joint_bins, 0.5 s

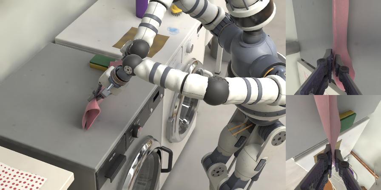R joints 149 7 37 89 -67 -101 17, 419 -260 120, -7 -79 -61, 58 -53 61, 4. L joints 122 9 81 57 -75 -54 -84, 610 -47 122, 45 -45 -77, -57 52 -63, 5. Torso joints 414. Camera 920 1227 1161, -28 -73 -62, -94 35 1

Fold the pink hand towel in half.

113 104 126 146 146 142 164 0 129 167 103 205 101 156 174 0 128
